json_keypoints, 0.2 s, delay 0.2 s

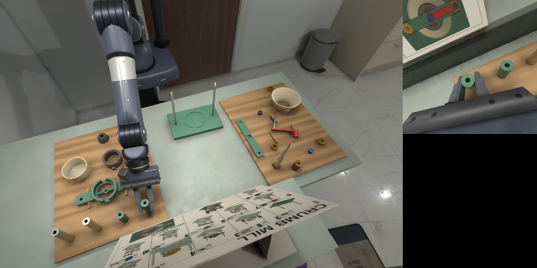R 785 -138 899, 72 -13 -68, -18 -98 0, 23. Base. Camera 1039 -62 1582, -53 22 -82, 38 93 0
{"arm": {"points": [698.9, -122.1, 981.3, 788.9, -117.0, 899.2, 781.0, -159.2, 899.2]}, "base": [0.0, 0.0, 0.000]}

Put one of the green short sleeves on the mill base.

{"arm": {"points": [664.1, -99.1, 1042.9, 753.5, -95.8, 960.9, 747.5, -131.6, 960.9]}, "base": [0.1, -0.1, 0.000]}
